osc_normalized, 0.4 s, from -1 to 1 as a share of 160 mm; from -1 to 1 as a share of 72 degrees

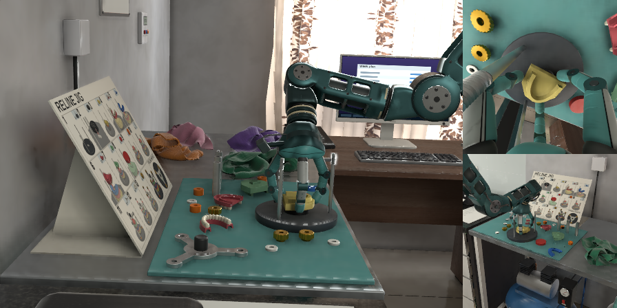R 493 -146 50, 0 0 -100, -32 -95 0, 67, tips 0 -40 152, 36 21 152, -38 22 152. Base. Camera 984 862 400, -32 -92 -23, -95 32 3

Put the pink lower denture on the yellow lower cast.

[-0.002, -0.004, 0.311, 0.000, 0.000, -0.052, -0.08, 0.000, -0.025, 0.006, 0.015, 0.011, 0.000, -0.007, 0.006, 0.006, 0.000, 0.000, 0.000]
